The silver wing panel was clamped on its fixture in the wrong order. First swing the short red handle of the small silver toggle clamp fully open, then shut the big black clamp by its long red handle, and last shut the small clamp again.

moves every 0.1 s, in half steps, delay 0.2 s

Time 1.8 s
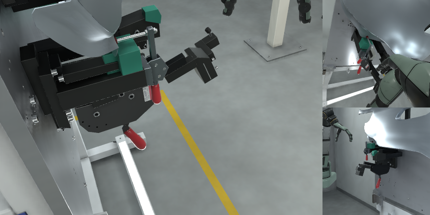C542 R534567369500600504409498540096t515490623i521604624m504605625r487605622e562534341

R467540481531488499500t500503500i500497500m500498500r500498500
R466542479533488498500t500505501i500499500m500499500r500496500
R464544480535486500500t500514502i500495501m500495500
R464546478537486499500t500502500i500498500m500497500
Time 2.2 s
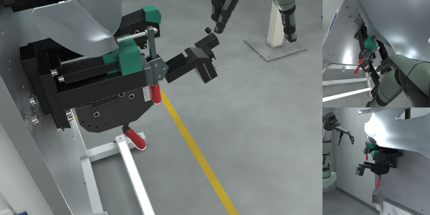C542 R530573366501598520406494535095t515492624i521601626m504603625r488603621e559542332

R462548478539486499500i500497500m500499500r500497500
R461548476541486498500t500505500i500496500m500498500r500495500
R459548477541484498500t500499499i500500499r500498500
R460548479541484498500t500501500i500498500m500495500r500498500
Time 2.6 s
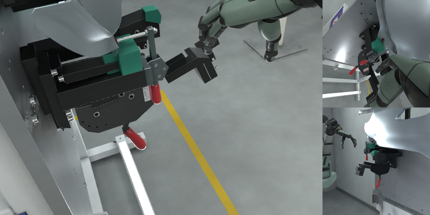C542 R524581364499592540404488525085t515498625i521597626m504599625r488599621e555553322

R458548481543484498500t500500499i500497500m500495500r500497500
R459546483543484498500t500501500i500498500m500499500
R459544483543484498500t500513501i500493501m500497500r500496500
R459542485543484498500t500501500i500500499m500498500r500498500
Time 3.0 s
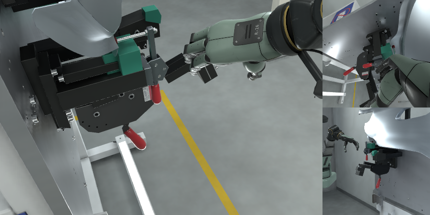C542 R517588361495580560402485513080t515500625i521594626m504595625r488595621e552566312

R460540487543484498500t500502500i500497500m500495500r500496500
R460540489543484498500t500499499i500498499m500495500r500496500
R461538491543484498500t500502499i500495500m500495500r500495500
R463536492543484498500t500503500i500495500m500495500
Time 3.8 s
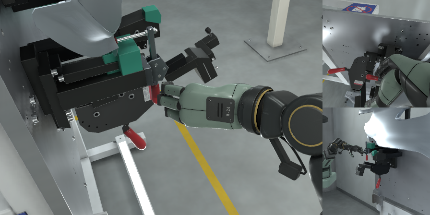C542 R504600358483543589402487488063t515507625i521586625m504586625r488586621e547593299

R469522499534486498500t500499500m500498500r500497500
R469520499533488498500t500509499i500495500r500496500
R473518500531488499500t500501500i500498500m500499500r500499500
R475516500529488499500t500502500i500497500m500496500r500498500
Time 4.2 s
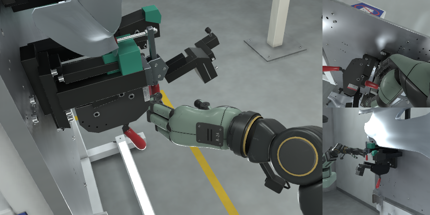C542 R498604358476523594403492478056t515511625i521582625m504583625r488583621e545603297

R478514501526490498500t500503500i500497500m500498500r500498500
R480510503524492498500t501512498i500493499m500497499
R484508502518494498500t500501500i500499500m500498500
R490504502t500497500i500502500m500498500
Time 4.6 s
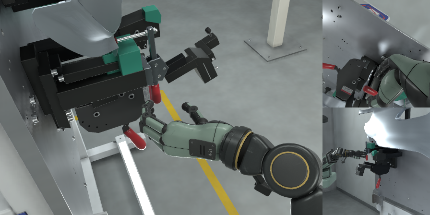C542 R494606358470507595405497470048t515516624i521578625m504580625r488580621e544610297

hold
Rt500497500
hold
hold
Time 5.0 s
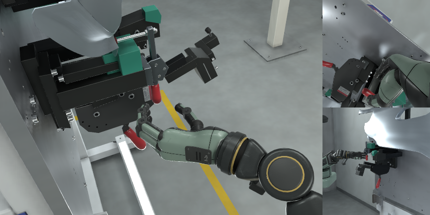C542 R492607358468500595405500468045t515517624i521577625m504578625r488579621e543613298

hold
hold
hold
R496500501
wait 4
R496498507t500502500i500499500r500499500
R493498514t500507500i500496500m500498500r500497500
R491498523t500502500i500498500m500497500
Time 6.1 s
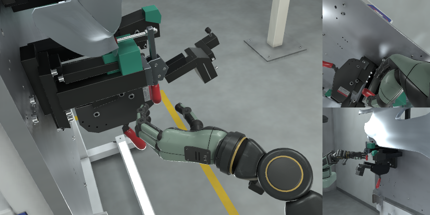C542 R492607358468500595405500468047t515516624i521578625m504578625r488579621e543613298

R491500529t500507499i500496500r500497500
R490500533t500499500i500499500m500499500r500499500
R488498536t500501500i500498500m500497500r500497500
R488498534t500504500i500498500m500498500
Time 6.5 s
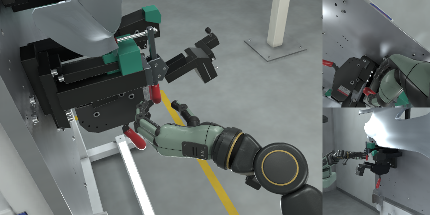C542 R491607361468500595405500468039t515521624i521575625m504575625r488576622e542612300

R488498534t500499500i500499500m500499500r500499500
R491498529i500501500r500498500
R492498525t500505500i500497500m500498500
R494498516t500500501i500499500m500499500r500499500
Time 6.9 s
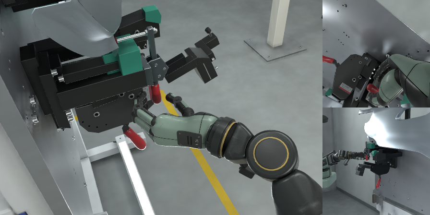C542 R489606367468500595405500468034t515524624i521572625m504573625r488573621e540612306

Rt500503500i500498500
Rt500497500i500501500m500499500
Rt500501500i500499500r500499500
Rt500504500i500496500m500495500r500495500
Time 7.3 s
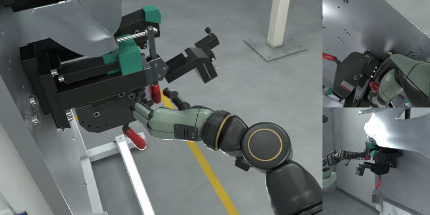C542 R488606370468500595405500468033t515524624i521571625m504572625r488572621e539611309

Rt500504500i500492500m500492500r500492500
Rt500504500i500496500m500496500r500495500
Rt500504500i500496500m500495500r500495500
Ri500496500m500496500r500496500
Rt500504500
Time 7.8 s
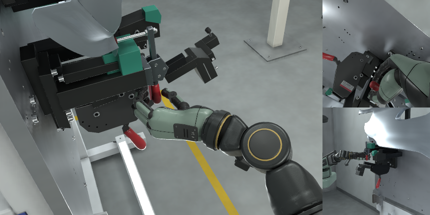C542 R488606370468500595405500468023t515527624i521565625m504566625r488565622e539611309

Rt500508498i500496499m500498499
Rt501519494i500490497m500495498r500497500
Rt502523492i500488496m500494498r500496500
Rt501514496i500493498m500497499
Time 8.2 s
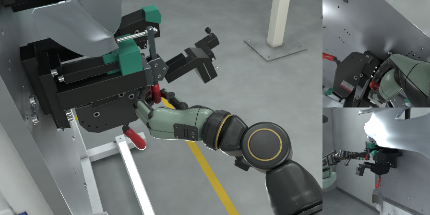C542 R488606370468500595405500468015t515531624i521561625m504562625r488562621e539611309

Rt501512496i499495498r500498499
R498500499t501510497i499496499m500499500r500498499
Rt501508498i500497499
Rt501507498i500498499r500499500
Rt501505499m500499500
Rt501504499i500499500m500500499
R500500500501500498500
R502500501502500493500t501504499i500499500m500501500
R505500503505500486500m500500501
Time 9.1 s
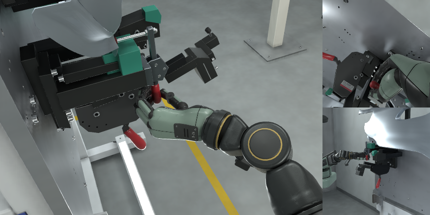C542 R488606370468500595405500468013t515532624i521560625m504561625r488560622e539611309

R509500502505500480500t501505498i500497499m500498500
R511500503507500478500t500505499
R514500505508500473500t500504499i500495499m500497499r500498499
R516500506510500473500i499493498
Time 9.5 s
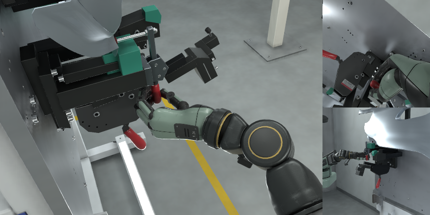C542 R489606370468500595406507468013t516534624i521562625m504562625r487560622e539610309

R518498508511500471500i499494498
R520498507511502469500t500501500r500499500
R523498509511502469500i500493498m500496499
R525498508511502469500t499495501i501494499m500497499r500502500
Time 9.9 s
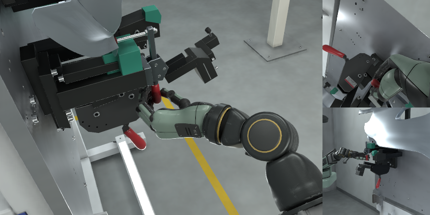C542 R490606371467500594408523468013t516537623i521566626m504564626r487560622e540606310

R520494505509500471500t499495501i500496499m500498499
R515494504509500471500i500496499r501501499
R514494505508500473500t500499501i500495499m501497499
R511494503508500475500m501496499
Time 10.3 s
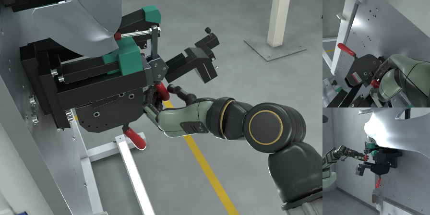C542 R493606372467500595414541470015t515533624i521564626m504563626r487562622e540602310

R509494504507500480500t500501500i500495499
R507494502506500484500i499495499
Ri499495499m500496499
hold
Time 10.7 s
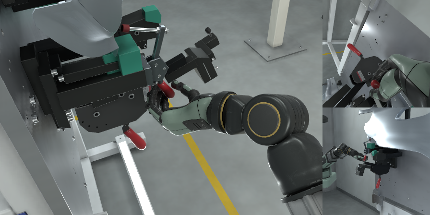C542 R495606373467500594420554472015t515532625i522563626m504562626r488562621e540599311

Ri499495498m499496498
hold
hold
Ri500496499
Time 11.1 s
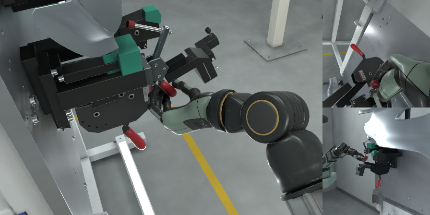C542 R496605373467500594423558473014t515533624i521561626m504561626r488562621e539598311

R504496499501500498500
R506494501504500491500m501498499
R509492502506500482500
R511490502508500475500
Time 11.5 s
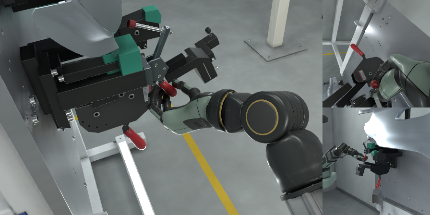C542 R496605373467500594423558473013t515533624i521561625m503561625r488562621e539598311

R511490502509500471500
R513488503511502469500
R513486503512502466500
R513484503512500466500
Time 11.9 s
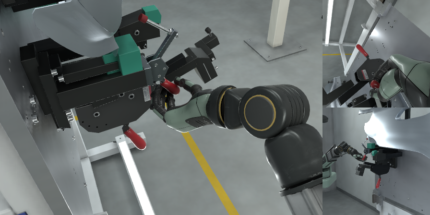C542 R497604373467500594431568476014t515533624i521561625m504561625r488562621e539595311

R513484501512500466500
R511486502511500469500
R509486502509500471500
R508488500508500475500i500497499
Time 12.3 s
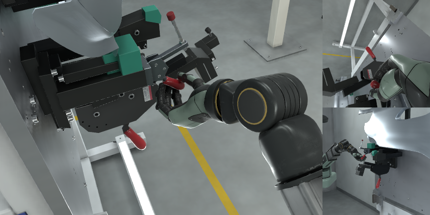C542 R499603374467500595445581481014t515533624i521561625m504562625r488562621e536590310

R506490499505500480500
hold
Ri500495498
Rm500496498
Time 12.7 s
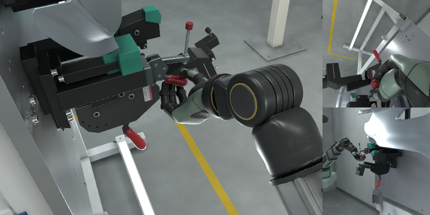C542 R501601375467500594458590486015t515532624i521562626m504562626r488562621e534587310

hold
Ri499493498m500495498
hold
R504496499501500498500
R504494499503500495500i500492498
R504492499504500493500m500494498
R504492499504500493500
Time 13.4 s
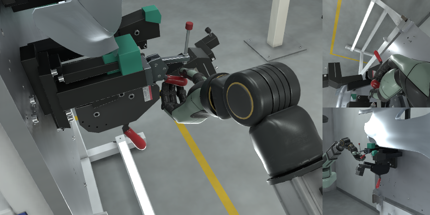C542 R501601375467500595461591486015t515533624i521563626m504563625r488562621e534587310

hold
Ri499490497
Rm500493497
Ri499489497
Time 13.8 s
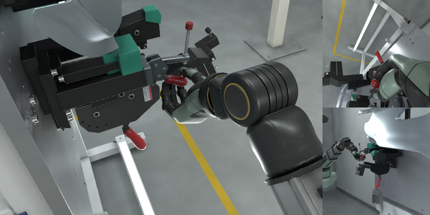C542 R501600375467500594465593488016t515533624i521564626m504563626r488562621e533587310

Ri500488497m501492497
Ri500488496
R504494499499502504500t500496500i500491496m501495497r500503500
R504496499496502509500i499492496m501496497
R501498498495500514500t500497500
R501500498494500516500t500496500i499495497m500499498r500504500
R501502496496500515500i500496498m500500498
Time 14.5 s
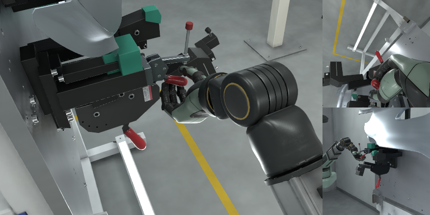C542 R501601375468500595462592487019t515529624i521564625m504563625r488565621e533587310

R502500491497500513500i500497498m500501499
R503500485498500509500i500497499m500501499
R504500481i500498499m500501500
R506498476t500499500i500499500m500502500
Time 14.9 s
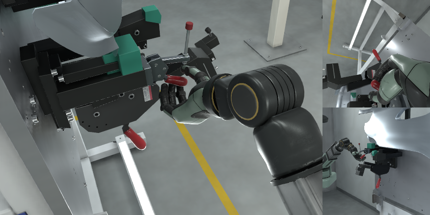C542 R501601374468500595455588485023t515526624i521564624m504565624r488568621e535588310

R509498469i499500500m500502501
R510500467t500498500i500503501m500504502r500502500
R510500465i500505501
R509500471i501505501
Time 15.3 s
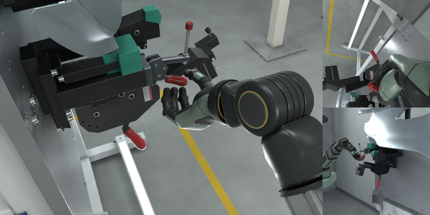C542 R502601370468500595454588485025t514526624i520564624m504567624r488568621e536588307

hold
hold
hold
hold
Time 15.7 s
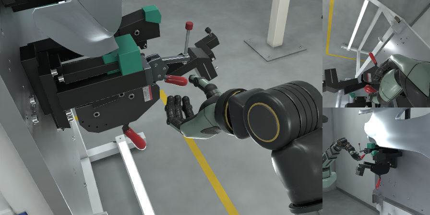C542 R504601365468500595454588485030t514524624i521569625m504570626r488570621e538589302

R498512499499500502500t501499500i500501500m500501500r500501500
R495524497495500505500t501498500i500502500
R494538493494502508500m500501500
R492542492494502510500m500501500r500501500
R489550490493502512500t500499500i500501500m500501500
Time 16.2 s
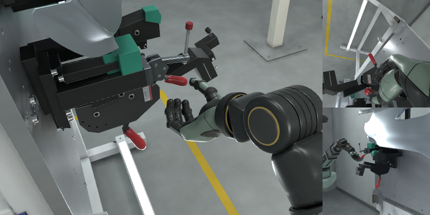C542 R504603365468500595453586484032t515523624i521570625m504571626r488571621e538590302

R486554491493502512500t500498500i500501500m500502500r500502500
R482560492491504514500i500502500
R478564493491504514500
R476566494491504514500t500498500m500501500r500501500
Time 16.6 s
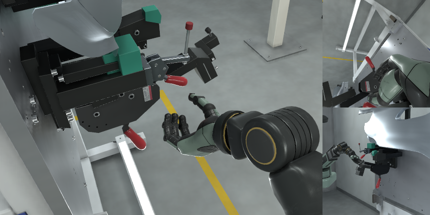C542 R502612364469502595447582481035t515522624i521572625m504572626r488573622e538597300

R472568496489502515500i500501500m500502500r500502500
R468568497490502517500t500498500i500502500
R465570498490502517500
R461568501490504517500t500498500i500502500m500502500r500502500
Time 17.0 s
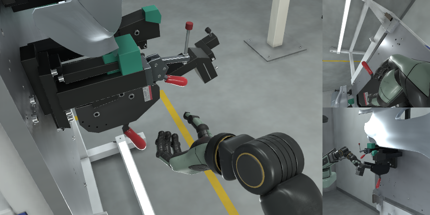C542 R498623363471504596439576478039t515520624i521573625m504574626r488574622e537606299

R460568504490504517500
R459566508488504517500t500498500i500502500m500502500r500502500
R457566510488502517500
R458562512488502517500t500498500i500502500m500502500r500502500
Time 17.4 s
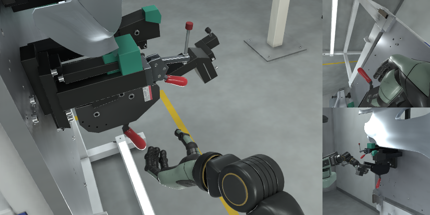C542 R492634363473507596431568476043t515518624i521576625m504576626r488576622e534616299

R459558516490502517500
R460552520490502517500t500498500i499502500m500502499r500502500
R461546524490502517500
R461540528490502517500t500498500i500502500m500502500r500502500
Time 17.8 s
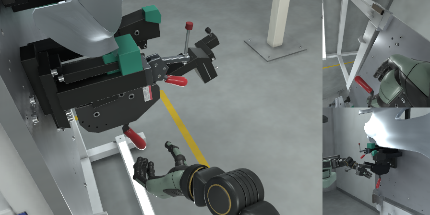C542 R485645365473510596424559473046t515516624i521578625m504578626r488578622e530625302

R466536529491504514500
R468532530491504514500t500498500i500502500m500502500r500502500
R473528531491502514500m500501500
R475522533493502512500t500498500m500501500
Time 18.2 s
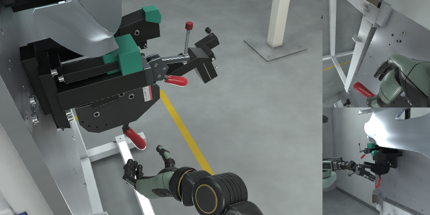C542 R479652370474513596418550471050t515514624i521580625m504580625r488580621e526631307

R479516532493502512500i500501500m500501500r500501500
R483512531494502510500r500501500
R486510528494502510500
hold
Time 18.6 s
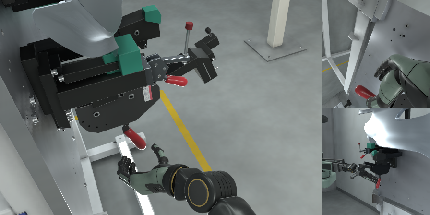C542 R475656375475515596414543471053t515513624i521581625m504581625r488582621e522635312

R494502510
hold
hold
R498500507i500499500m500499500r500499500
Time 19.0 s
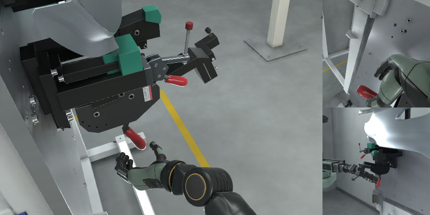C542 R474657378475516595413539470054t515512624i521581625m504582625r488582621e521637316

R496502515t500502500i500498500m500498500r500498500
R492504527t501504500m500499500
R490504533t501510499i500495500m500498500r500497500
R488506536t500502500i500498500m500497500
R489506538t500505500i500496500r500497500
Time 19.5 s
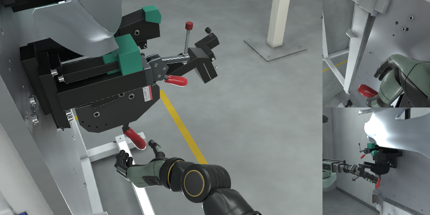C542 R473657381475516595413539470050t515515624i521580625m504580625r488580621e521637318

R490506537t500498500i500499500m500499500r500499500
R490506537t500499500i501500500r500497500
R491504531t500504500i500498500m500498500r500498500
R492504527t500500501i500499500m500499500r500499500
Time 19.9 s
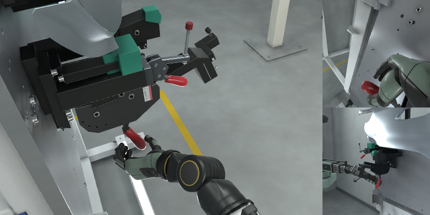C542 R471658387475516595413539470043t515519624i521576625m504578625r488578622e519638324

R494502518t500502500
Rt500498500m500499500
hold
Rt500501500i500499500r500498500
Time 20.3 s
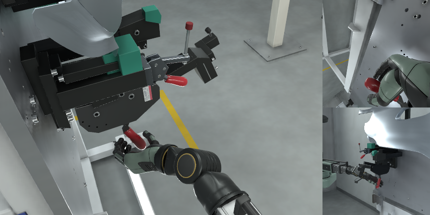C542 R470659391475516595413539470041t515520625i521575625m504577625r488576622e517638329

Rt500505500i500496500m500496500r500495500
Rm500495500
Rt500504500i500496500m500495500r500495500
Rt500504500i500496500m500495500r500495500
Rt500504500i500496500m500495500
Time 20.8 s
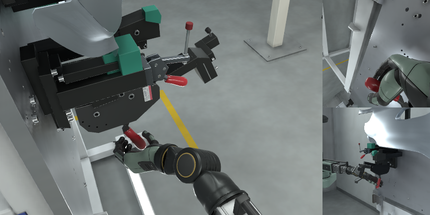C542 R470659391475516595413539470034t515523624i521572625m504573625r488572622e517638329

Rt500501500i500500501m499500500r500497500
Rt500509498i500495499m500498499
Rt500501500i500499500m500499500
Rt500505499i500496499r500497500
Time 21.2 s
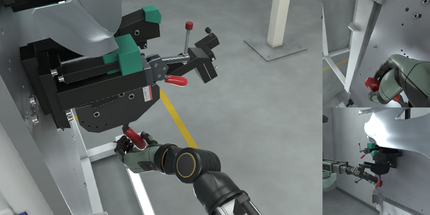C542 R470659391475516595413539470026t515526624i521568625m504567625r488567622e517638329

Rt501511497i500495499m500497500r500496500
Rt500499500i500500501m500499500r500501500
hold
Ri500503501
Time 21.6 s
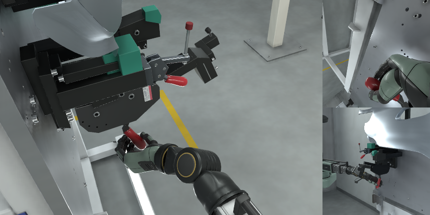C542 R470659391475516595413539470021t515529624i521564625m504566625r488564622e517638329

hold
R500500500
R502500501501500498500
R507500502501500496500
R509498502502500493500t500501500
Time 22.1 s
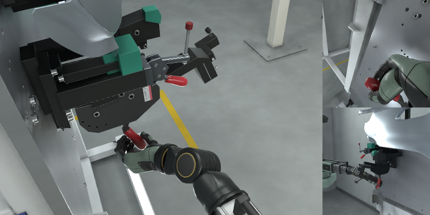C542 R470659391475516595413539470024t515527624i521566626m504565625r488567622e517638329

R511498503502500491500
R509498504502500491500
R509500504502500493500
Ri500498499
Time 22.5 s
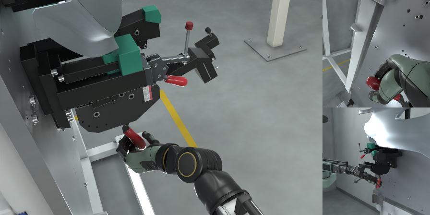C542 R472659392475516596414542471024t515527624i521567626m504566625r488567622e518638329

R502498501501500498500
R502498500i500496499
hold
Ri500495499
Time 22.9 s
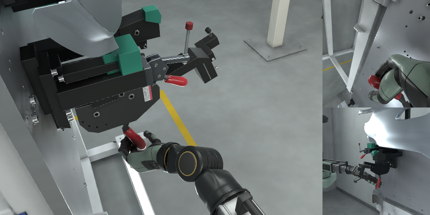C542 R473659392475515596416545471025t515528624i521569626m504567625r488567622e518637329

Rt500502500i500497499r500498500
R502498500t500503499i500496499r500495500
R504498501501500498500t501514496i500490497m500496498r500495500
Rt502524491i499483495m500492497r500495499
R506498501501500496500t504531486i499477492m501489496r500494498
Rt503525489r500494498
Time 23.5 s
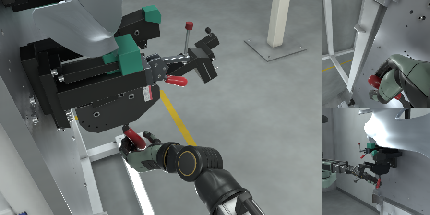C542 R473659392476515596416546471020t515532623i521568626m504567625r488564622e518637329

R508496498t503523490
Rt502520491i499479493
Rt501516493i500483495m500492497
Rt500511495i500485496m500494498
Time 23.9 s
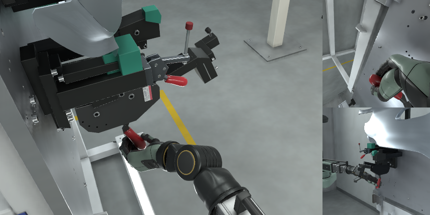C542 R473659393476515596417547472010t516540621i521567625m504564625r487562621e518637330

Rt500508496i500487496m500495498r501497499
Rt500506498i500488497
R507496494t499504498i500489497m500496498r501498499
R504496493t500502499i500494499m500498499r500499500
R500498492499498504500t500501500i499500500m501500500r499500500
R495498489498498509500t500501500m500501500
R489498488497500513500t500500499i500501500r500501500
R485498487495500514500t500500499m500501500
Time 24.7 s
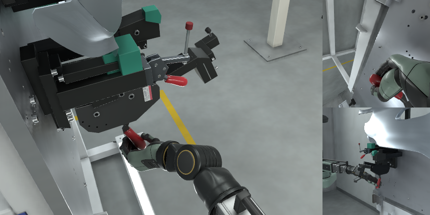C542 R473659393476515596416547472012t516539622i521568626m504565625r487562622e518637330

R483498488495500514500
R481500490495498512500
R479502491497498511500t498507498i500499500m500499500
R479502491497498511500t498510497i500498499
